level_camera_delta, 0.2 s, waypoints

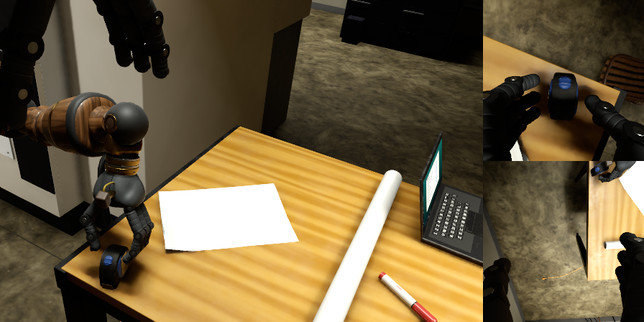R -120 157 359, 0 100 0, 48 0 88, 126, tips 0 -75 145, 23 74 147, 0 74 147, -23 74 147. L -186 597 604, -7 93 -36, -98 0 18, 54, tips 0 35 145, 23 -36 147, 0 -36 147, -23 -36 147. Camera 672, 5 54 84, 100 -9 0

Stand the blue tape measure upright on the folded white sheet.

R499500500 L499530500500501500505t500504500m500500500r500500500
